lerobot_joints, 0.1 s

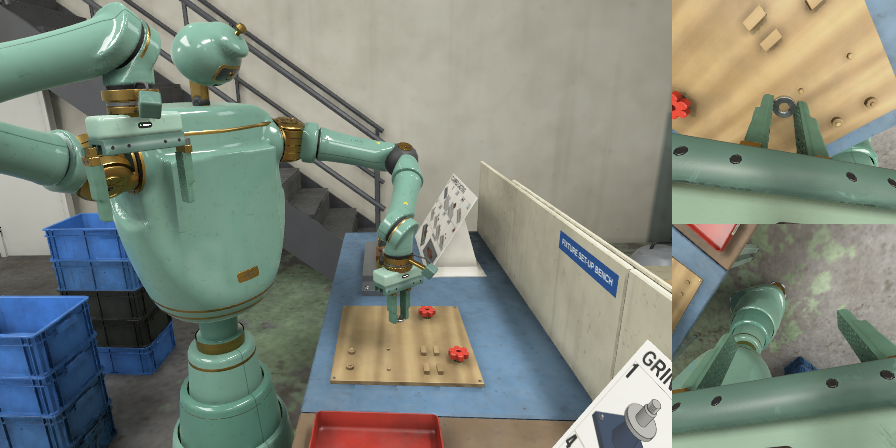R joints 141 65 -106 122 -105 129 -168, 328 -291 450, 0 0 -100, 0 -100 0, 110. L joints 80 44 -105 105 95 -81 72, 418 210 83, 1 0 -100, -30 -96 0, 24. Torso joints 402. Base. Camera 925 -584 588, -63 73 -28, 76 64 -4
{"right_j1.pos": 141.3, "right_j2.pos": 65.4, "right_j3.pos": -105.6, "right_j4.pos": 122.4, "right_j5.pos": -105.4, "right_j6.pos": 128.8, "right_j7.pos": -168.4, "right_grip.pos": 100, "left_j1.pos": 79.8, "left_j2.pos": 44.3, "left_j3.pos": -105.1, "left_j4.pos": 105.0, "left_j5.pos": 95.2, "left_j6.pos": -81.4, "left_j7.pos": 71.6, "left_grip.pos": 22, "t1.pos": 401.5, "forward.pos": 0.0, "left.pos": 0.0, "turn_left.pos": 0.0}

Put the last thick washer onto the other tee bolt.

{"right_j1.pos": 141.3, "right_j2.pos": 65.3, "right_j3.pos": -105.6, "right_j4.pos": 122.4, "right_j5.pos": -105.4, "right_j6.pos": 128.9, "right_j7.pos": -168.3, "right_grip.pos": 100, "left_j1.pos": 79.5, "left_j2.pos": 54.5, "left_j3.pos": -105.8, "left_j4.pos": 113.2, "left_j5.pos": 93.4, "left_j6.pos": -81.0, "left_j7.pos": 64.6, "left_grip.pos": 0, "t1.pos": 401.5, "forward.pos": 0.2, "left.pos": -0.1, "turn_left.pos": 0.0}
